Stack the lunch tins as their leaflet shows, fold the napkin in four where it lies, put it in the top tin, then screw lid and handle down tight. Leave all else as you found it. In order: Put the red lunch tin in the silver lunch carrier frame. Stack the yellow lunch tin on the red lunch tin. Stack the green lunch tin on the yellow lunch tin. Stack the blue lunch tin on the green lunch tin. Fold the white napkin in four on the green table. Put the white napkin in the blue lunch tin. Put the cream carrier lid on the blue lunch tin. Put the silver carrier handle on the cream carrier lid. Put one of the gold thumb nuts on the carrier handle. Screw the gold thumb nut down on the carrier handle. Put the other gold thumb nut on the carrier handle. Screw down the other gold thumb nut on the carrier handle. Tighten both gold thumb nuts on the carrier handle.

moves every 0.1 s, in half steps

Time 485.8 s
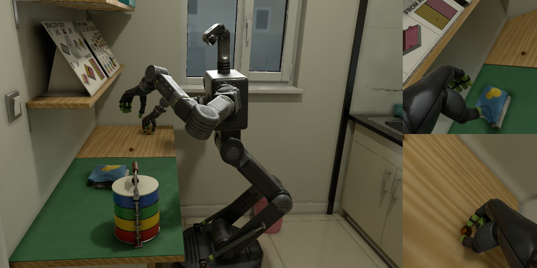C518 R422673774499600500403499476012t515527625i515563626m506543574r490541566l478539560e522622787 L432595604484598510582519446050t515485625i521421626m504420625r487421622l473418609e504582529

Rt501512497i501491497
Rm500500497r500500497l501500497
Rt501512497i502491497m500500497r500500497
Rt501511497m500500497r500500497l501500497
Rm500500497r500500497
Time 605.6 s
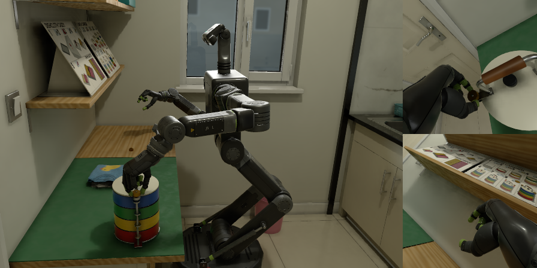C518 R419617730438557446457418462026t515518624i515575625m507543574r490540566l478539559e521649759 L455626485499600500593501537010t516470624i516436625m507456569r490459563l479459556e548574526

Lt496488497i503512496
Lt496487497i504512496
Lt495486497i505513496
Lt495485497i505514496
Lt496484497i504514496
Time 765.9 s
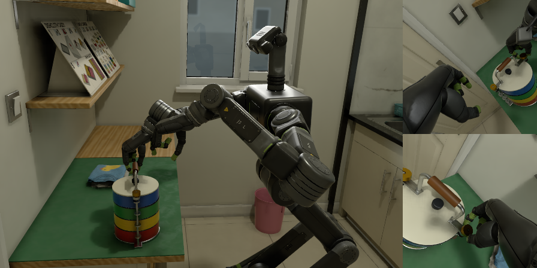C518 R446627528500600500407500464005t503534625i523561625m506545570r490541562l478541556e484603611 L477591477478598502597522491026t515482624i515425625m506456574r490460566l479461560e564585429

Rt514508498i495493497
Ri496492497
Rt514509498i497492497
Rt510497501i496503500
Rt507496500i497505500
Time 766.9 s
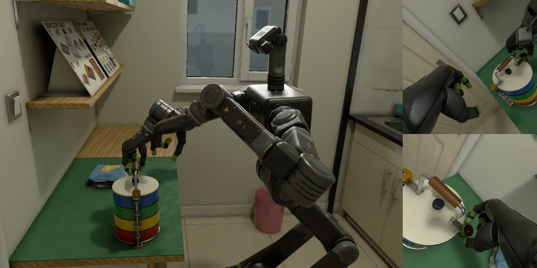C518 R446627528500600500407500464016t506526625i523568625m506545570r490541562l478541556e484603611 L477591477478598502597522491026t515482624i515425625m506456574r490460566l479461560e564585429

Rt492509499i508492499
Rt501510499i500491499
Rt508511500i495489498
Rt510511500i494489498
Rt510507500i495493498
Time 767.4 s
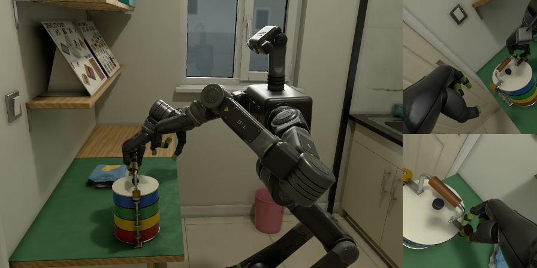C518 R446626528500600500407500464001t500535625i528558625m506545570r490541562l478541556e484603611 L477591477478598502597522491026t515482624i515425625m506456574r490460566l479461560e564585429

Rt510507500
Rt511507499i495494497
Rt512507499i494494497
Rt513508498i494494497
Rt514508498i494493497
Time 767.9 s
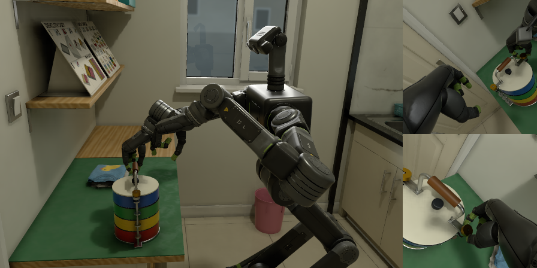C518 R446627528500600500407500464004t503534625i523561625m506545570r490541562l478541556e484603611 L477591477478598502597522491026t515482624i515425625m506456574r490460566l479461560e564585429

Rt514508498i495493497
Rt514509498i496492497
Ri497492497
Rt510496501i497504500
Rt509493501i498506500
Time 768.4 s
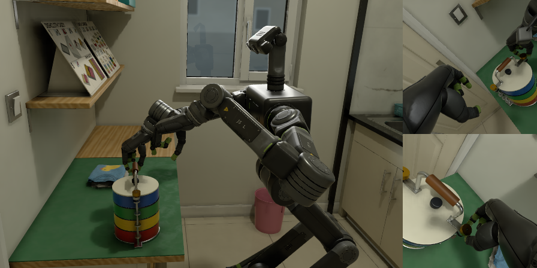C518 R446627529500600500407500464010t510530625i515565625m506545570r490541562l478541556e484603611 L477591477478598502597522491026t515482624i515425625m506456574r490460566l479461560e564585429

Rt506493501i501507501
Rt496498500i505503500
Rt489502500i511498500
Rt486507500i514494500
Rt489508499i510492500
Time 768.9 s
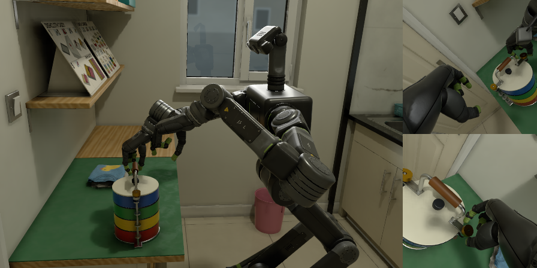C518 R446627528500600500407500463011t500529625i529565626m506545570r490541562l478541556e484603611 L477591477478598502597522491026t515482624i515425625m506456574r490460566l479461560e564585429

Rt497509499i503492499
Rt505510500i496490498
Rt510511500i494489497
Rt511508500i495493498
Rt511507500
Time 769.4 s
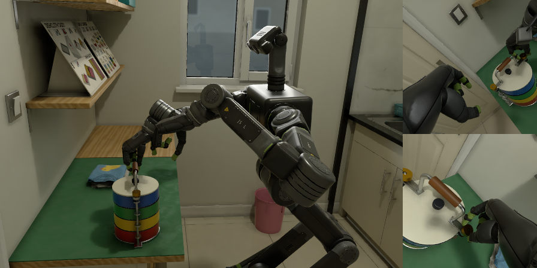C518 R446627528500600500407500463002t500535625i527559625m506545570r490541562l478541556e484603611 L477591477478598502597522491026t515482624i515425625m506456574r490460566l479461560e564585429

Ri495494498
Rt512507499i495494497
Rt513507498i494494497
Rt514508498i494493497
Rt513508498i494493497
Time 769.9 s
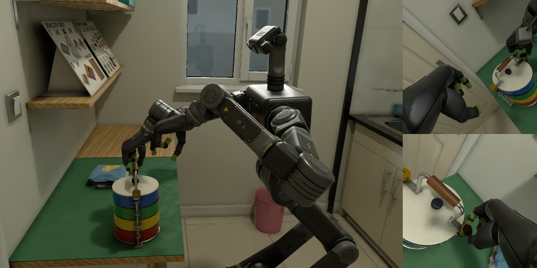C518 R445627528500600500407500464005t504534624i521562625m506545570r490541562l478541556e484603611 L477591477478598502597522491026t515482624i515425625m506456574r490460566l479461560e564585429

Rt514508498
Ri497492497
Rt510496501i497503500
Rt509493501i498506500
Rt508493501i499506500
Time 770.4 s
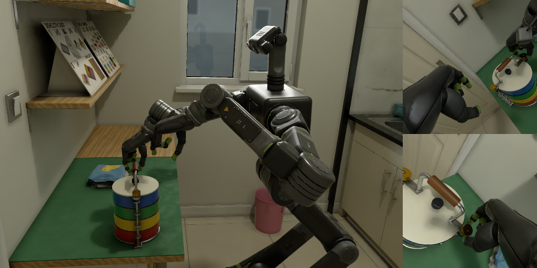C518 R446627528500600500407500463014t512527625i515567625m506545570r490541562l478541556e484603611 L477591477478598502597522491026t515482624i515425625m506456574r490460566l479461560e564585429

Rt500497500i503504500
Rt492500500i509500500
Rt486505500i513495500
Rt487508499i513493500
Rt493509499i506492500
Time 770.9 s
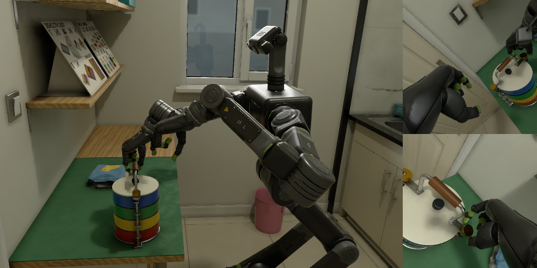C518 R446627528500600500407500463008t499531625i530564625m506545570r490541562l478541556e484603611 L477591477478598502597522491026t515482624i515425625m506456574r490460566l479461560e564585429

Rt502510500i499491499
Rt508511500i494489498
Rt510511499i494490497
Rt511507500i496494498
Rt511506500i496494498
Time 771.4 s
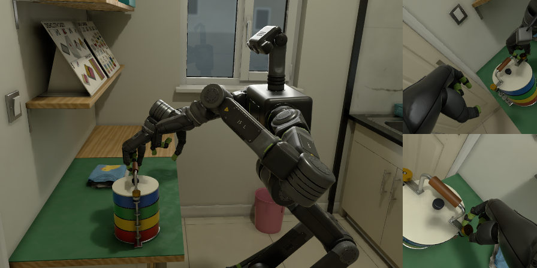C518 R446627528500600500407500463000t500536625i527558625m506545570r490541562l478541556e484603611 L477591477478598502597522491026t515482624i515425625m506456574r490460566l479461560e564585429

Rt512505500i495494498
Rt513506499i494494497
Rt514506499i494494497
Rt515507498i494494497
Rt515508498i495493497
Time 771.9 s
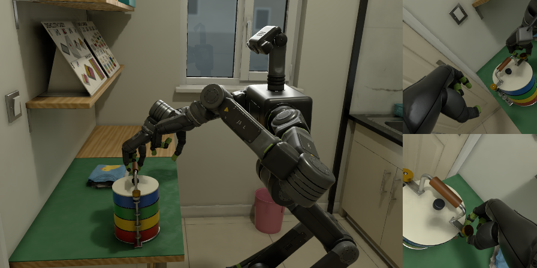C518 R446627528500600500407500463006t503533624i520562625m506545570r490541562l478541556e484603611 L477591477478598502597522491026t515482624i515425625m506456574r490460566l479461560e564585429

Ri495493497
Rt514510498
Rt509496501i497504500
Rt506493501i499507501
Rt503494500i501506500
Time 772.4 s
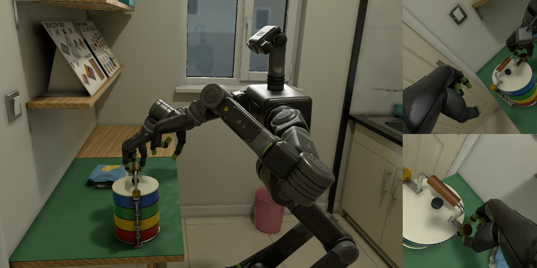C518 R446627529500600500407500464013t512528625i515566625m506545570r490541562l478541556e484603611 L477591477478598502597522491026t515482624i515425625m506456574r490460566l479461560e564585429

Rt495499500i506503500
Rt488503500i512497500
Rt486507500i514494500
Rt491508499i509492500
Rt499509499i502492499
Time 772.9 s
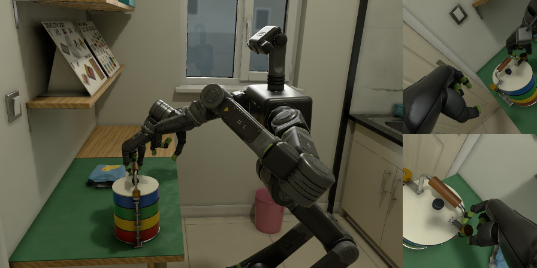C518 R446627528500600500407500464008t498531625i530563625m506545570r490541562l478541556e484603611 L477591477478598502597522491026t515482624i515425625m506456574r490460566l479461560e564585429

Rt506511500i495490498
Rt509511500i493489497
Rt510507500i495493498
Rt510507500i496494498
Rt511506499
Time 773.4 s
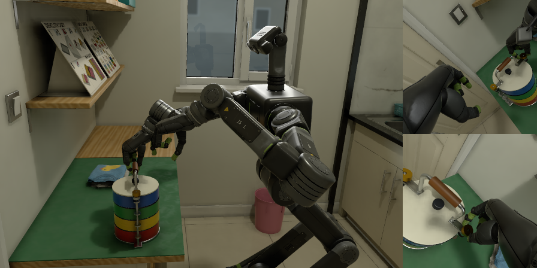C518 R446627528500600500407500463002t501535625i526559625m506545570r490541562l478541556e484603611 L477591477478598502597522491026t515482624i515425625m506456574r490460566l479461560e564585429

Rt511506499i495494498
Rt512507498i494494497
Rt513508498i494494497
Rt514508498i495493497
Rt514509498i495493497
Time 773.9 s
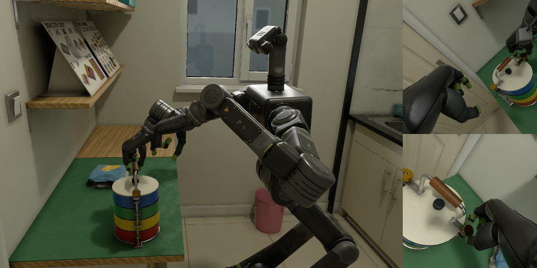C518 R446627528500600500407500463007t504532624i519562625m506545570r490541562l478541556e484603611 L477591477478598502597522491026t515482624i515425625m506456574r490460566l479461560e564585429

Rt514510498
Rt510509498i498493498
Rt509502499i499499499
Rt508496500i499506500
Rt507495501i498506500
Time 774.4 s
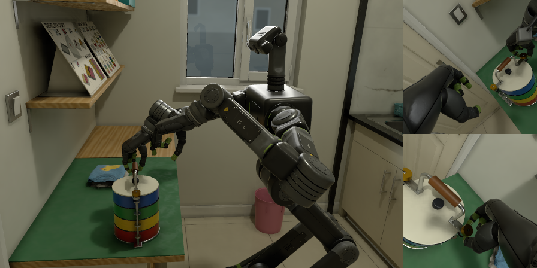C518 R446627528500600500407500463012t510528624i516565625m506545570r490541562l478541556e484603611 L477591477478598502597522491026t515482624i515425625m506456574r490460566l479461560e564585429

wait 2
Ri500501500
hold
Rm500500501
Rt501500499m500500502r500499503l501499503
Ri500499500m500500502r500498503
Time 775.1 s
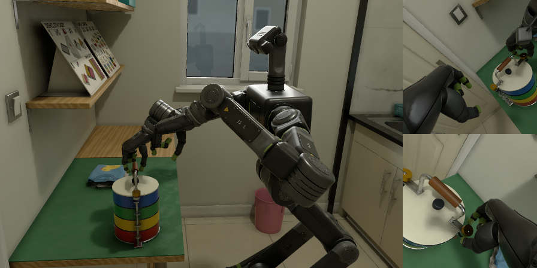C518 R446627528500600500407500464018t514525625i515570625m506545570r490541562l478541556e484603611 L477591477478598502597522491026t515482624i515425625m506456574r490460566l479461560e564585429

Rt501497499i500501500m500500502r500499503l500499503
Rm500500502
R502500502
hold
Rm500499501
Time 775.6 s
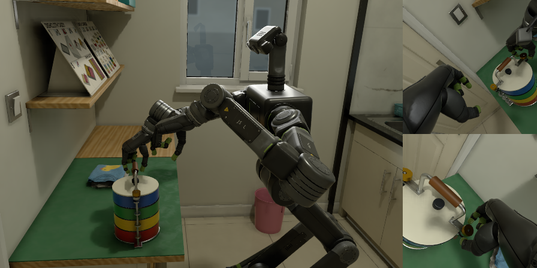C518 R446627528500600500407500464021t515522624i515571625m506544573r490540566l478539560e484603611 L477591477478598502597522491026t515482624i515425625m506456574r490460566l479461560e564585429

hold
R502498502
R502500502m500500501
hold
R502500502
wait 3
R502498502
R502500502
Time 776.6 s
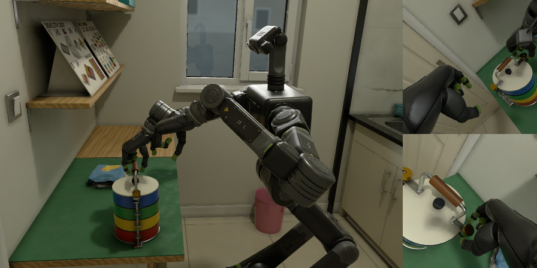C518 R446627528500600500407500464021t515522624i515571625m507543574r490540566l478539560e484603611 L477591477478598502597522491026t515482624i515425625m506456574r490460566l479461560e564585429

hold
hold
hold
R500496504
hold
R500494502
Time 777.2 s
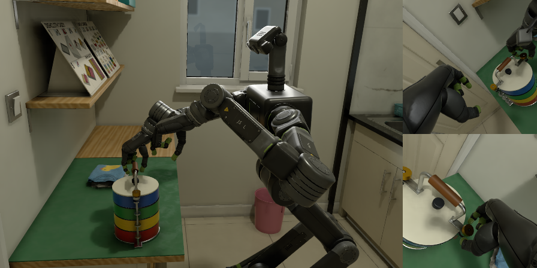C518 R446628528500600500407500464021t515522624i515571625m507543574r490540566l478539560e484603611 L477591477478598502597522491026t515482624i515425625m506456574r490460566l479461560e564585429

R502492502
hold
R502494502
hold
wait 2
Rt500504500i500496500
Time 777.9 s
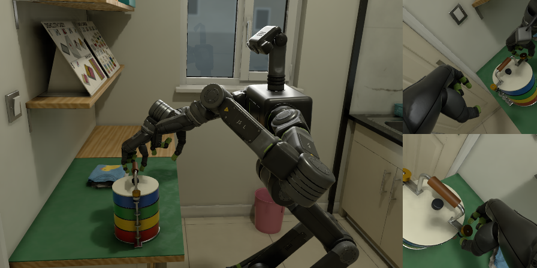C518 R446627528500600500407500464021t515522624i515571625m507543574r490540566l478539560e484603611 L477591477478598502597522491026t515482624i515425625m506456574r490460566l479461560e564585429

hold
Ri500496500
Rt500503500i500496500
Rt500503500i500496500
Rt500499500i500496500
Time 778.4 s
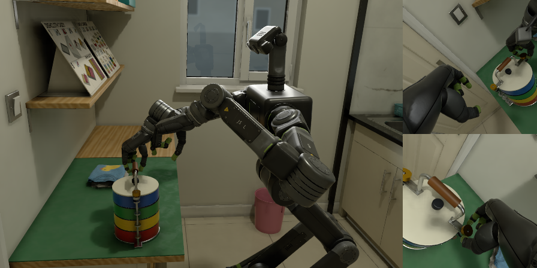C518 R446627528500600500407500464013t515526624i515565625m507543574r490540566l478539560e484603611 L477591477478598502597522491026t515482624i515425625m506456574r490460566l479461560e564585429

Ri500496500
Rt500502500i500499500
Rt501507499i501495498m500500498r500500499l501500499
Rt501508499i501494498m500500497r500500497l501500497
Rm500500497
Rt501507498i501493498m500500497r500500497l500500497
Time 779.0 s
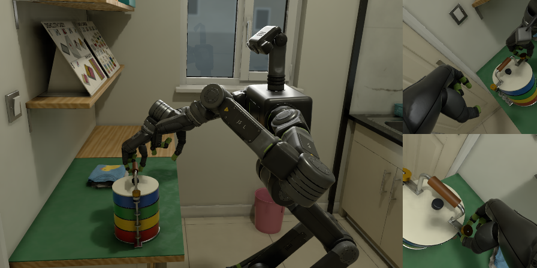C518 R446627528500600500407500464012t515527624i515563625m507544572r490540563l479539557e484603611 L477591477478598502597522491026t515482624i515425625m506456574r490460566l479461560e564585429

Rm500500497r500500497l500500498
Rt501508498m500500497l500500498
Rm500500497r500500497l500501498
Ri501492498m500500497l500501498
Rm500500497r500501497l500501498
Rt500509498m500500497l500501498
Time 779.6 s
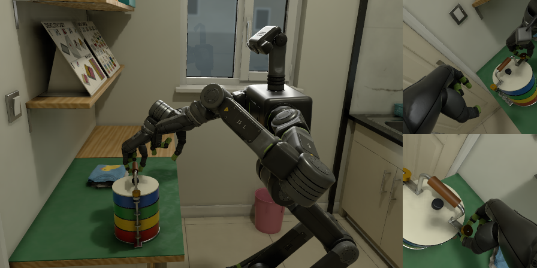C518 R446627528500600500407500464011t515527624i515563625m507544566r490540558l479541553e484603611 L477591477478598502597522491026t515482624i515425625m506456574r490460566l479461560e564585429

Rm500500497l500501498
Rm500501498r499501499
Ri501491498
Rm500501499r499501499
Rt501510498r500502499
hold
Ri502490497
Rt501511498
hold
hold
Rt500512497i501489497
hold
Rt501512497
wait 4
R502498502500506500500
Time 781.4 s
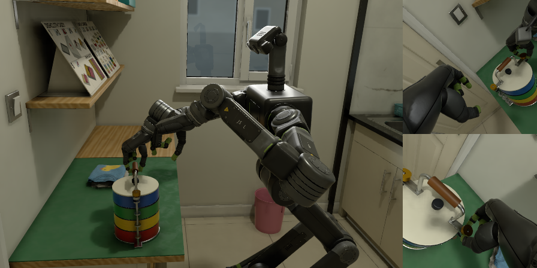C518 R446627528500600500407500464011t515528624i515563625m507545562r490543556l478542551e484603611 L477591477478598502597522491026t515482624i515425625m506456574r490460566l479461560e564585429

R502498502500518500500
R502498502500528500500
R502498502500532500500
R502498502500534500500
R502498502500534500500
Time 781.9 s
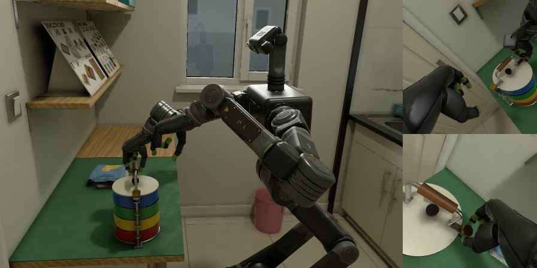C518 R446627528500600500401500486011t513528624i515562625m507545562r490543556l478542551e485602606 L477591477478598502597522491026t515482624i515425625m506456574r490460566l479461560e564585429

R502498502500534500500
R502496502502532500500t505512497
R502496502502532500500
R502498502498488500500
hold
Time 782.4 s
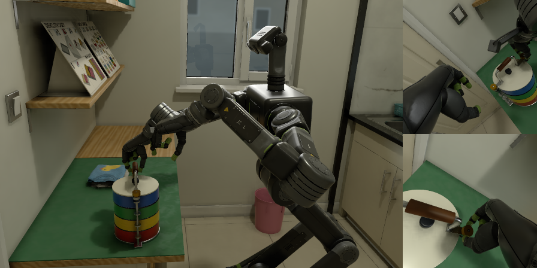C518 R446627528500600500400500505011t512528624i515562625m507545562r490543556l478542551e486602601 L477591477478598502597522491026t515482624i515425625m506456574r490460566l479461560e564585429

Rt507512497i502489496
hold
hold
Rt502506499i501495499
Rt499500500i500500501
Rt500499500i500501500
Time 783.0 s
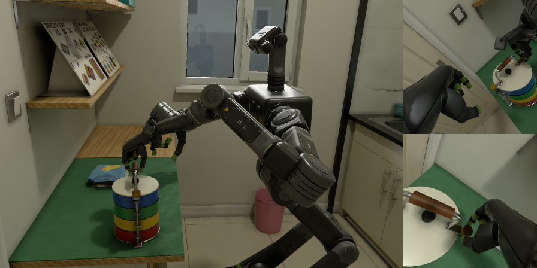C518 R446627528500600499400500498013t514527624i516564626m507545562r490543556l478542551e486603603 L477591477478598502597522491026t515482624i515425625m506456574r490460566l479461560e564585429

Rt500498500i499501500
Rt501498500i500502500
Rt501497500i500503500
hold
Rt501500500i499502500m500499505r500498504l500500503
Rt500501500m500498507r500499503l500499503
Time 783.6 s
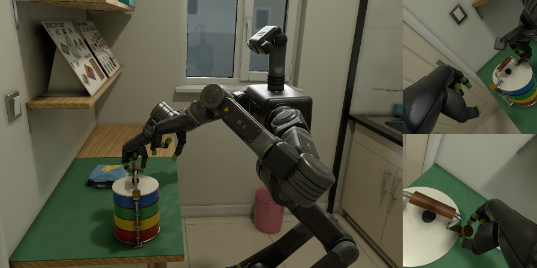C518 R446627528500600499400500498017t515524624i515567626m507544565r490542558l478541553e486603603 L477591477478598502597522491026t515482624i515425625m506456574r490460566l479461560e564585429

Ri500501500m499499508r500498506l501498506
Ri500501500r500500504
Rm500500505r500500504l500500503
Rm500500502r500500502l500500502
Rm500500502r500500502
hold
